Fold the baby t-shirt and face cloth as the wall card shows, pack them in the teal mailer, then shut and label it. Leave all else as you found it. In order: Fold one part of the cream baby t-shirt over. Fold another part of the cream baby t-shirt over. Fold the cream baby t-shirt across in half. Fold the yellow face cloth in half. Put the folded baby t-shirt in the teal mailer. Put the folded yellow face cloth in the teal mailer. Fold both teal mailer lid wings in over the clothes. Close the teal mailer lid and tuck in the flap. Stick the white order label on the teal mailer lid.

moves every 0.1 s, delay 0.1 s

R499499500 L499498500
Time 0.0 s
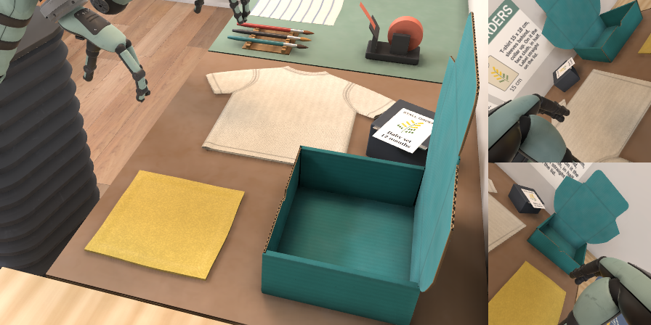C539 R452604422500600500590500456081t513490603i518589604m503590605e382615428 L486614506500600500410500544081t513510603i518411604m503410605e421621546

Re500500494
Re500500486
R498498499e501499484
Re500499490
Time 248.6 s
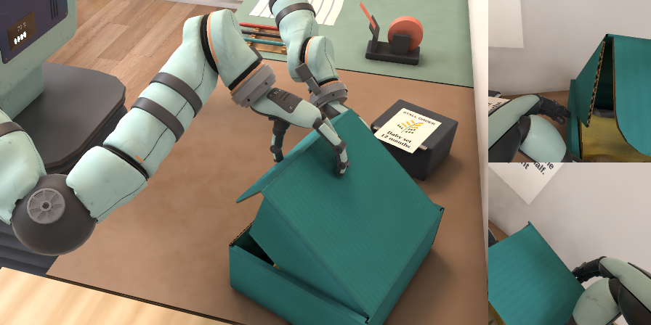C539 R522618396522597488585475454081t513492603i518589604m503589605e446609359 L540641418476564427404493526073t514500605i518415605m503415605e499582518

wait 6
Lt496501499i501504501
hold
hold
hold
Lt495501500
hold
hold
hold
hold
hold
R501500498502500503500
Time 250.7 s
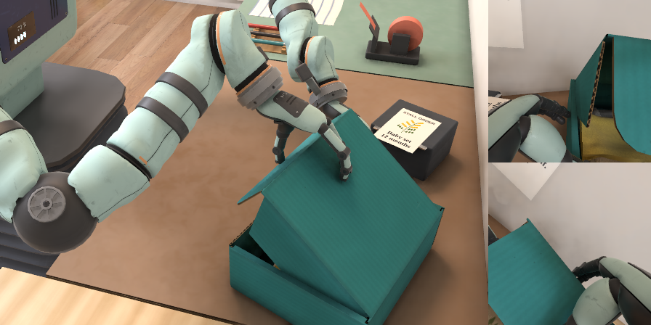C539 R523620395517598491586480454081t514491603i518590604m503590605e447608359 L540641419476564427404493526072t514500605i518415605m503416605e499582518

R503508497499500498500t499503500
R503507497499500498500i499499501
R502507497499500498500m501500501
R502508498i499498501m501499501
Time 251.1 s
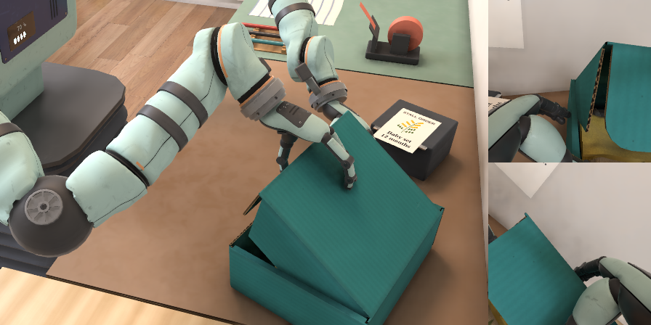C539 R524623394520597489586477454081t513492602i518591604m503590605e446609359 L540641419476564427404493526072t514500605i518415606m503416605e499582518

R502507498499500499500
R501505498499500498500i500497501
R501504498
Rm500498500
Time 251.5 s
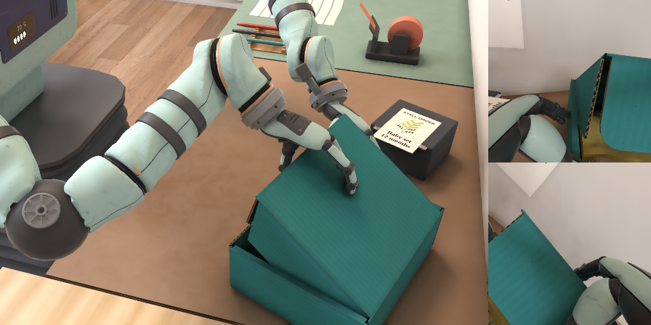C539 R525625393523597488585475454081t513492602i517590604m504590605e445610358 L540641419476564427404493526072t514500605i518415606m503416605e499582518

R500502499 Li501504500
Ri501497500 Lt495501499
hold
hold
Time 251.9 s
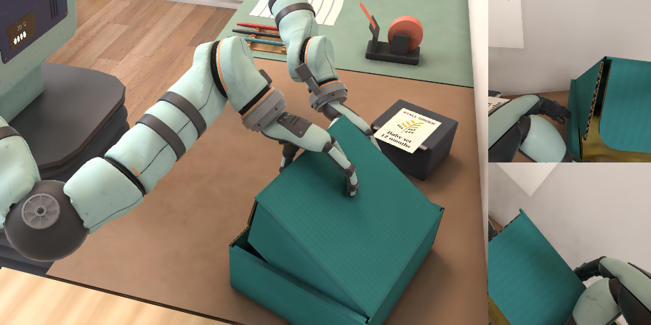C539 R526626393523597488585474454081t513492602i518589604m504590605e444610358 L540641419476564427404493526072t514500605i518416605m503416605e499582518

Ri500495502
Ri500493503
Ri500491503m499499501
hold
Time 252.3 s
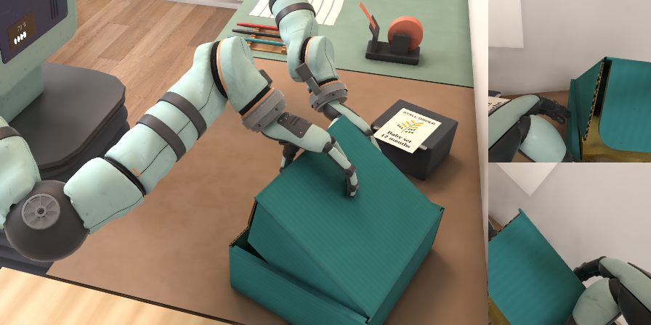C539 R526626393523597488585474454081t513492602i518588604m504590605e444610358 L540641419476564427404493526071t514500605i518416605m503415605e499582517

Ri500491502
hold
Rt499502501i500491502m500499500
Ri500491502 Li501503502
